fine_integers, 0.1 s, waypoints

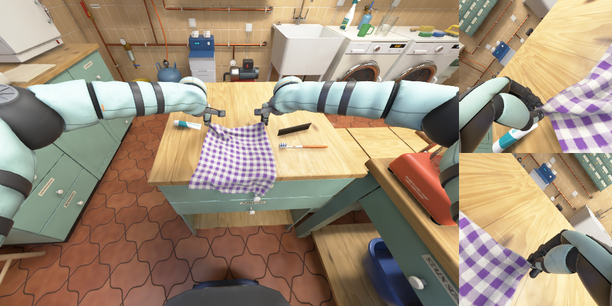R 692 -171 861, 3 0 -100, 100 1 3, 0, tips 11 47 102, 19 42 105, 3 36 104. L 690 52 862, 3 0 -100, -100 7 -3, 0, tips 11 -40 101, 19 -49 105, 4 -50 104. Base. Head -3 34. Camera 221 -5 1244, 64 -4 -76, -5 -100 1
69222,-17095,86139,21978,22132,321,0,1075,4746,10173,1871,4181,10531,320,3562,10379,69038,5165,86240,-21335,22772,-314,0,1146,-4030,10134,1881,-4884,10480,395,-5034,10423,0,0,0,-521,6001

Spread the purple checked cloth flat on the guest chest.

69414,-17124,85897,22021,22169,271,0,1564,6337,9319,1557,2335,9559,441,2973,10005,69091,5144,85973,-21325,22773,-342,44,1514,-5384,9448,1700,-3512,9884,417,-4449,10178,84,28,0,-524,6018
